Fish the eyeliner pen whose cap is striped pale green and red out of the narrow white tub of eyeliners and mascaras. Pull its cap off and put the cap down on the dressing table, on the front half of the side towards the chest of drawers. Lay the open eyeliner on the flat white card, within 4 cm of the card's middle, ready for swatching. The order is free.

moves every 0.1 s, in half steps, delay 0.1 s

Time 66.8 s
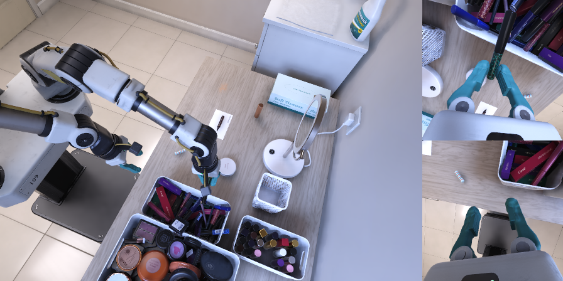C561 R458675329549587501504500400038e374581311 L512685314516597482405520524011e434611358

L511538431
L505558463
L502556490499500499500
L500542500
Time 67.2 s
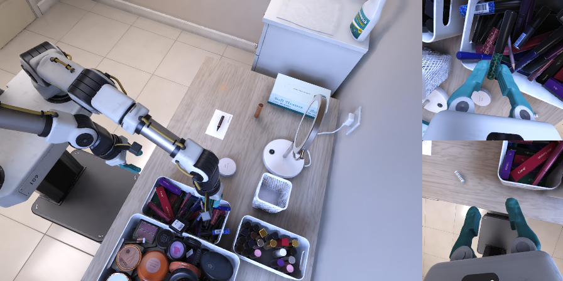C561 R458675329549587502504500400038e374581311 L514693303518596481407523527011e437624352

L500530503
L499524501e510514505
L499514501e509510508
hold
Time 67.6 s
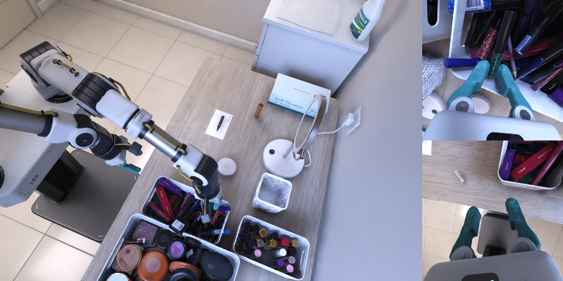C561 R458675329549587502504500400038e374581311 L514699303519596480407524527011e438628352

hold
hold
hold
L500504503
L500510506
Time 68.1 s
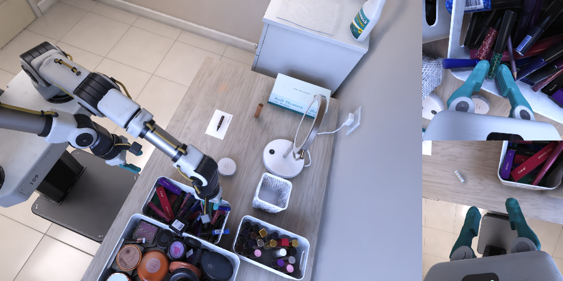C561 R458675329549587502504500400038e373581311 L514699303519596480407524527011e439628353

L498510507
L494506508
L494506505
L496510504
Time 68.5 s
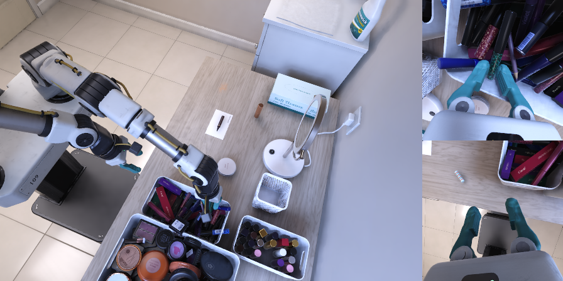C561 R458675329549587502504500400038e373581311 L514701304519596480407524527011e439628353

L499512501
L500510503
hold
L499500501
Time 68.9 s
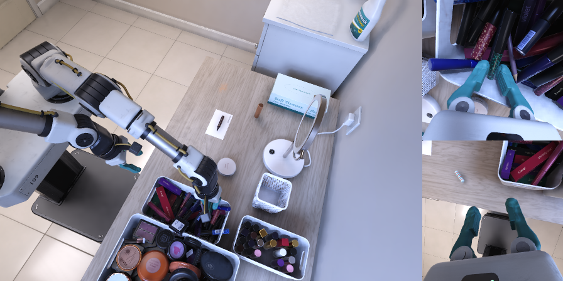C561 R458675329549587502504500400038e373581311 L514704304519596480407524527011e439629353

hold
hold
hold
L499498501500500500514
